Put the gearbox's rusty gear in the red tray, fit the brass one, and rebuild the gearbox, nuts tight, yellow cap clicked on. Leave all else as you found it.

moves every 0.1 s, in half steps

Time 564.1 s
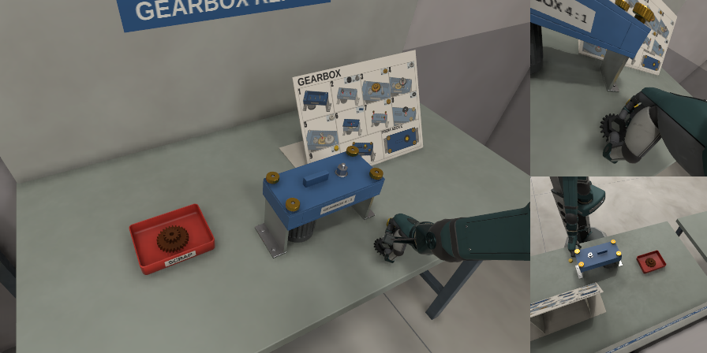C543 R580674371478597506524500597017t517524607i517567608m506543573e591556282

hold
Rt500503499i500496499m500500497
Rt500503499i501495499m500500497
Rm500500497
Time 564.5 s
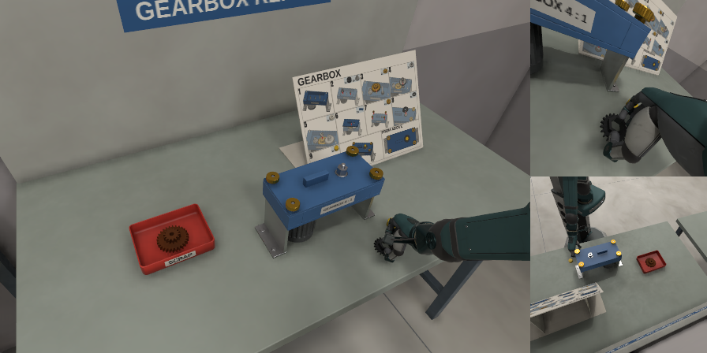C543 R580674371478597506524500597015t517525607i517567608m506544570e591556282

Rm500500497
R500498500
R500486500m500500497
R500468500
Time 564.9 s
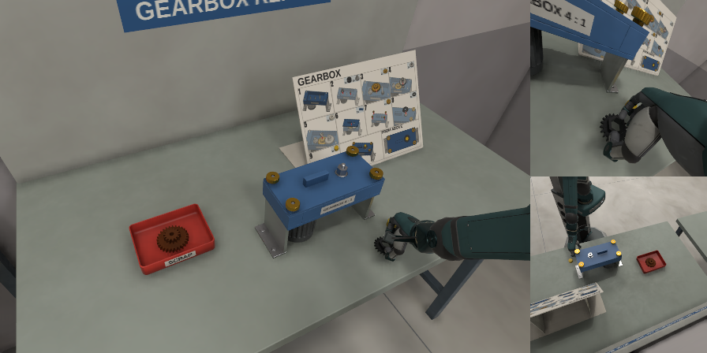C543 R580672371478597506524500597015t517525607i518567608m506544566e591556282

R500440500
R497414501
R494396504
R491390507498498499500
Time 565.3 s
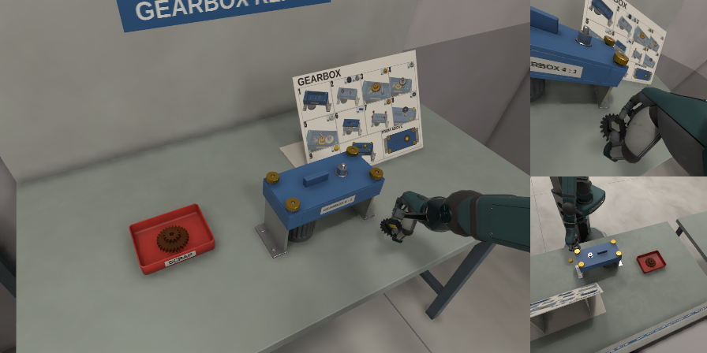C543 R580653372478597506524499597015t517525607i518567608m506544565e591552270

R485388511498496499500
R479390515500496500500
R469396524500494500500
R458408534500492500500
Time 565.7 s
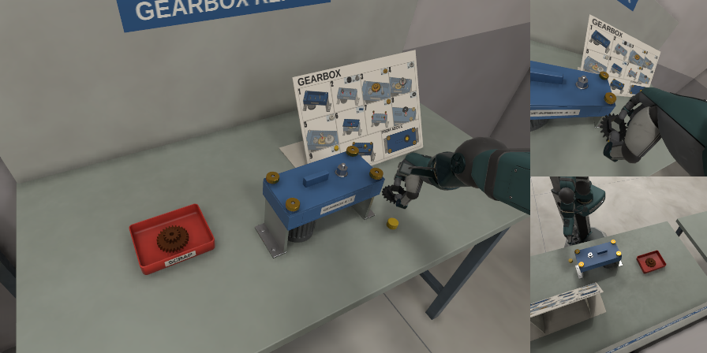C543 R574629376478597505520500598015t517525607i518567608m506544565e591550261

R443434548500490500500
R431462556500488500500
R419486564500486500500
R417502565500486500500
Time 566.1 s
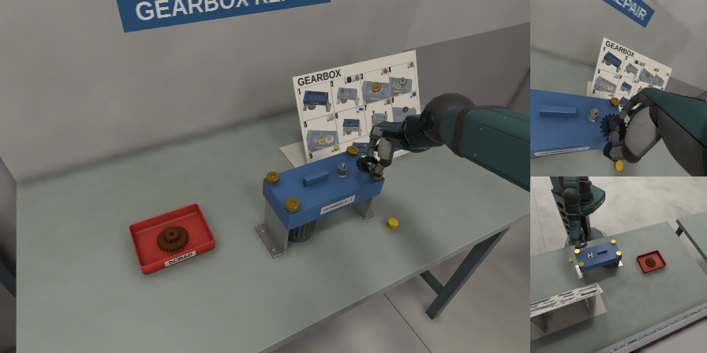C543 R560622388478598502510500599015t517525607i518567608m506544565e588552271

R430516555500490500500
R447522539502492501500
R471528518
R490528504
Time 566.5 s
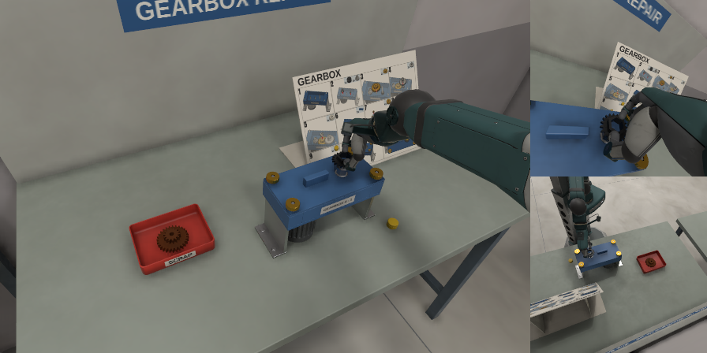C543 R551628395478598501505500600015t517525607i518567608m506544565e584556282

R498518499
hold
hold
hold
R500502500500494496500
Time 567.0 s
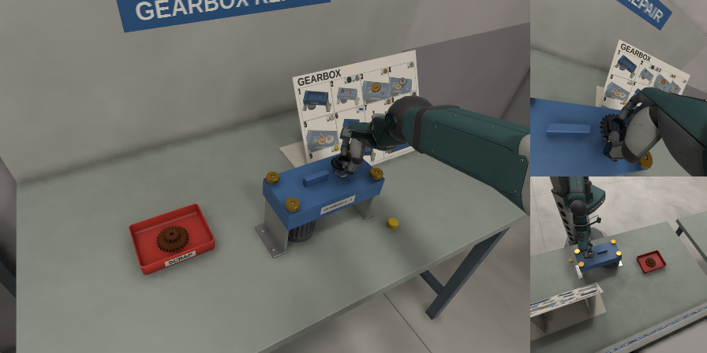C543 R551629395478597501505500600015t517525607i518567608m506544565e584556282

R497506501501484487500
R497508501501482487500
R500508500499490493500
R500508500
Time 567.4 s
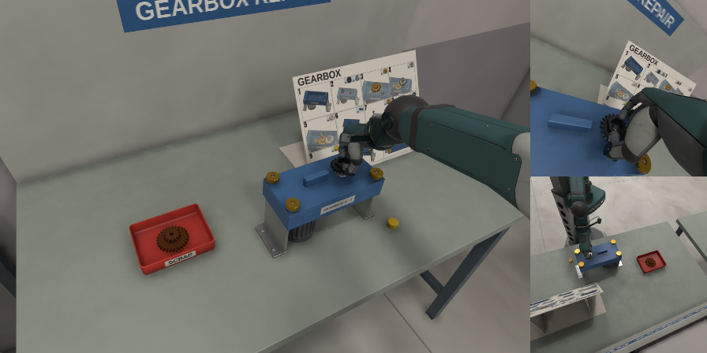C543 R551631395485599499496500600015t517525607i518567608m506544565e584557284

hold
R498502499500498500500
R499502497501496498500
R501502498500500500500
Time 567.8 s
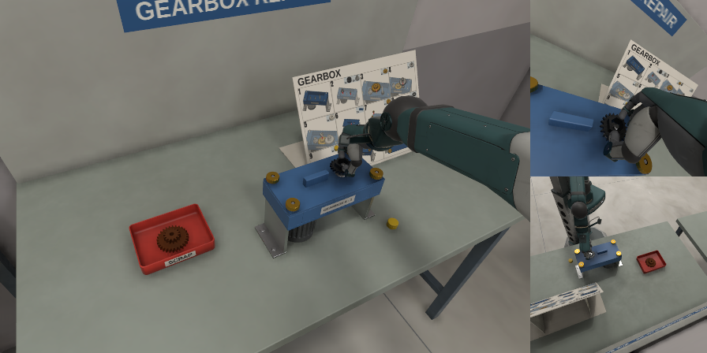C543 R550631395486599499494500600015t517525607i518567608m506544565e584557284

R503502499500506504500
R504502500
R503502499501496498500
R501502503500494496500
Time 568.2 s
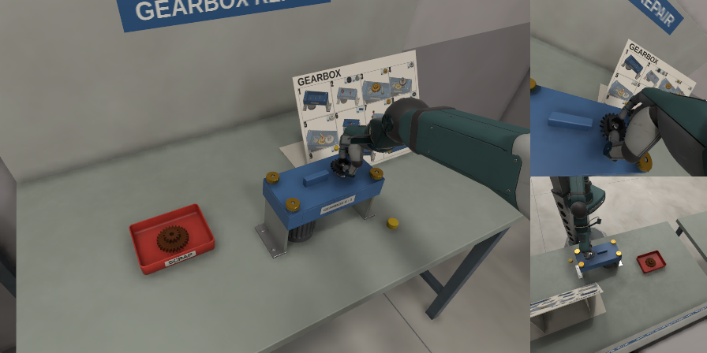C543 R551631395485599500496500600015t517525607i518567608m506544565e584557284

R498502504500500500500
R499504502
hold
R501508498
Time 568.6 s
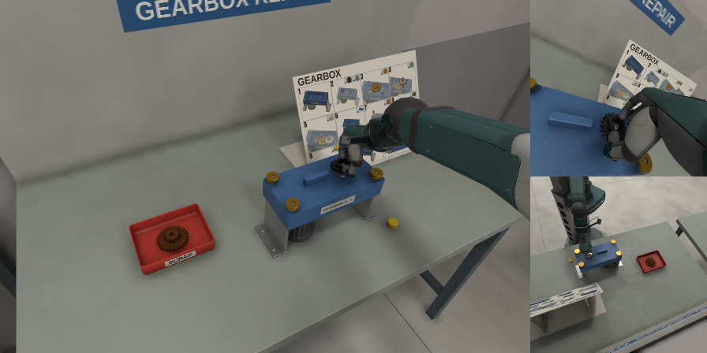C543 R551631395485599500496500600015t517525607i518567608m506544565e584557284

R501512498
R500500500
hold
hold
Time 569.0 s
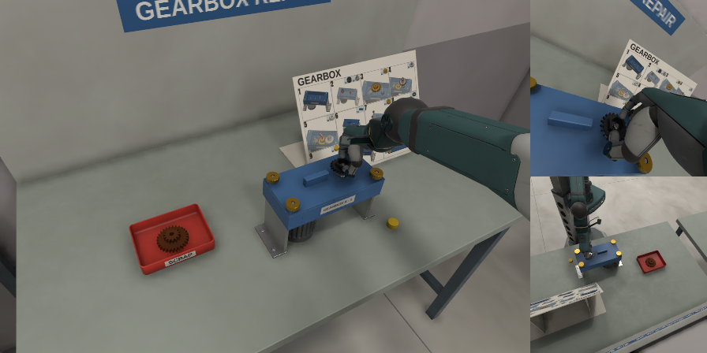C543 R551632395485599500496500600015t517525607i518567608m506544565e584557284

hold
hold
Ri501494497m500501499
hold
R499500502499496497500
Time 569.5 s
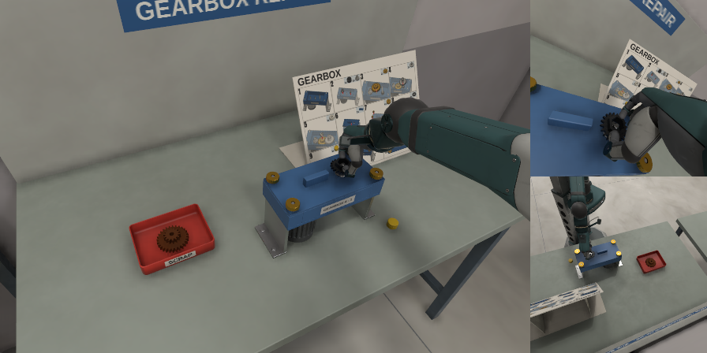C543 R551632395485599500495500600015t517525607i518567608m506544564e584557284

R497500501500490494500
R497500501500494496500
R498498499499502502500
R501500498501510509500
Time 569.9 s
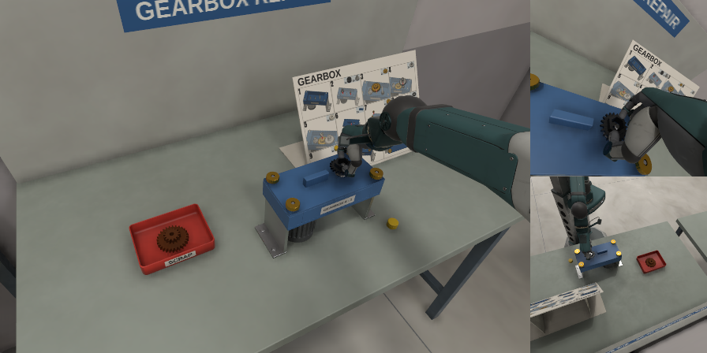C543 R550632395486599499494500600016t517525607i518567608m506544564e583557284

R502500496500514511500
R502500496500506504500
R503498499500494496500
R502498501499488491500
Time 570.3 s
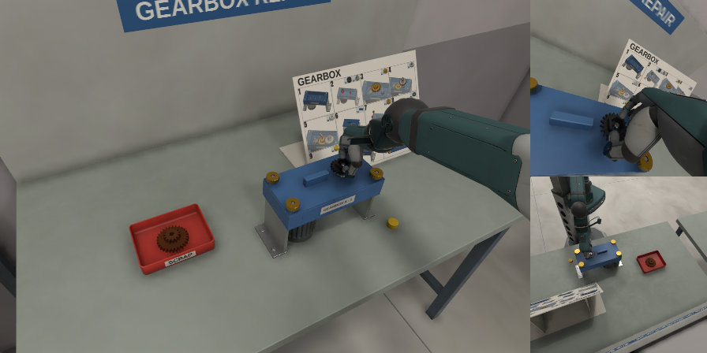C543 R551631395486599499495500600016t517525607i518567608m506544564e584557284

R501500503501490492500
R501500503500500500500
R502500501499512508500
R502500501501512509500
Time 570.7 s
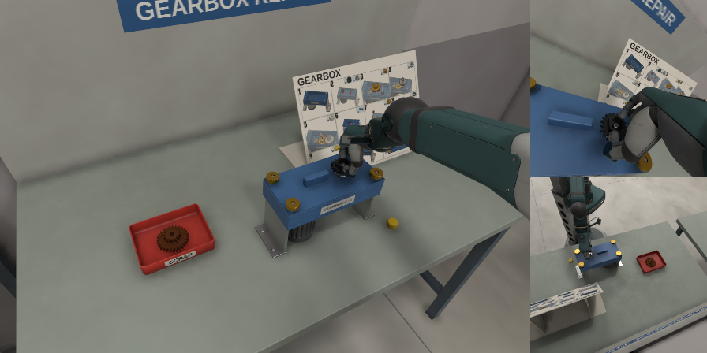C543 R551632395484599499498500600016t517525607i518567608m506544564e584557284

R499500502
R497498501502496496500
R497500503500486489500
R497500501
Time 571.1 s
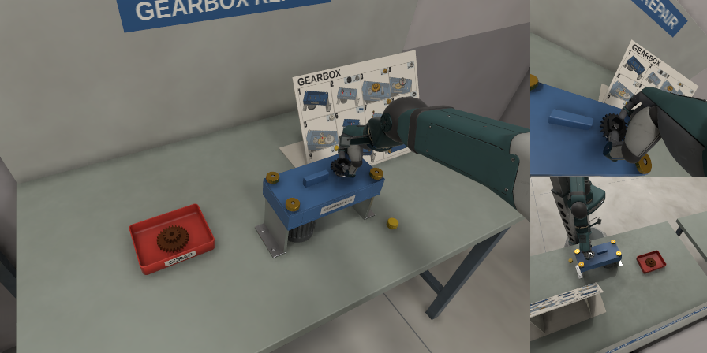C543 R551632395488599499493500600016t517525607i518566608m506544564e584557284

R500500500499502502500
R501498498500508504500
hold
R500500500
R500500500500500500500
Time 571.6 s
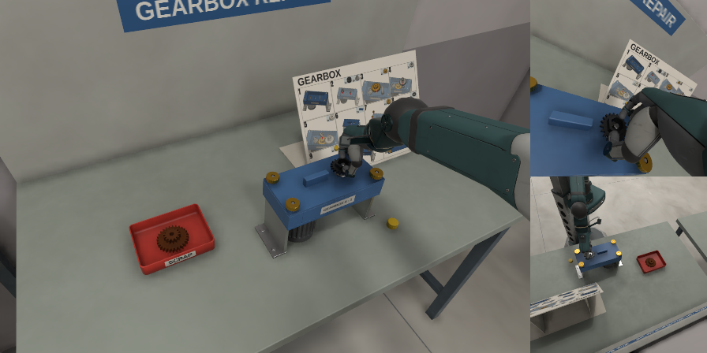C543 R551632395485599499495500600016t517525607i518567608m506544564e584557284

hold
R500502500
R500504500
R500506500
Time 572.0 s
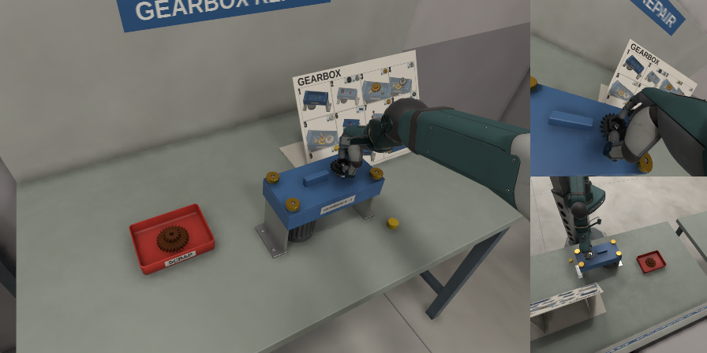C543 R551632395485599500495500600016t517525607i518567608m506544564e584557284

R500510500
R500510500
R500510500
R500510500
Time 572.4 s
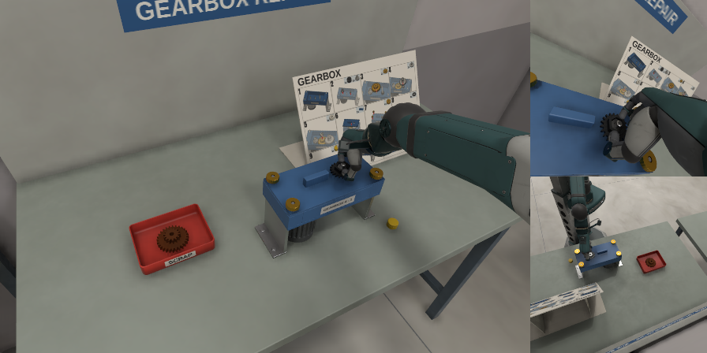C543 R551634395485599500495500600016t517525607i518567608m506544564e583557285

R500508500
R500504500
R500502500
hold
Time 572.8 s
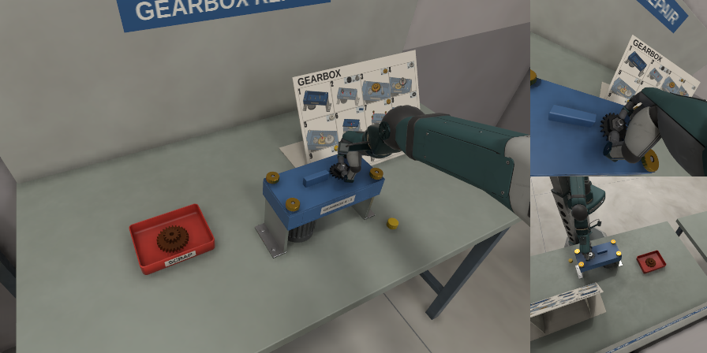C543 R551635395485599500495500600016t517525607i518567608m506544564e583558285

hold
Rt500501500i501497499
Rt500501500i500499500
Rt500498500i500502500
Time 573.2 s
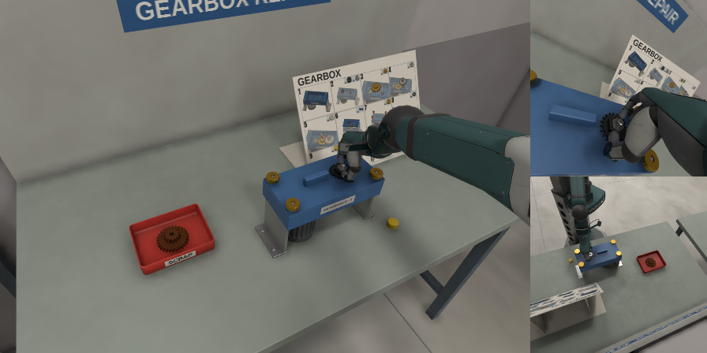C543 R551635395485599500495500600016t517525607i518567608m506544564e583558285

Rt499495501i499504500
Ri499504500
Rt500498500i500504500m500500501
Rt500500499i500502500m500500502
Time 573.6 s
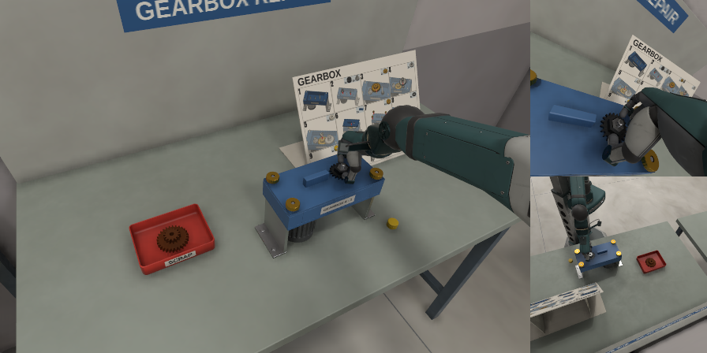C543 R551635395485599500495500600023t516521608i517572608m506544565e583558285

hold
R500492500m500499504
R500474500m500499505
R501462498m500500506
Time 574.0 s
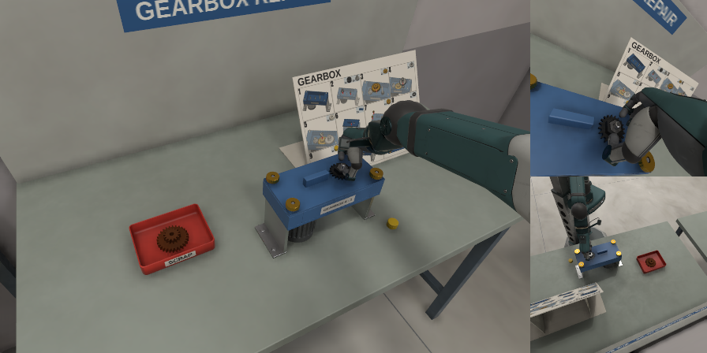C543 R551632395485599500495500600022t516521607i517572608m506543570e584557284

R505460498m500500505
R521468496499500497500t500497499i499503499
R547480491500502494500
R573490485501502492500t500498500
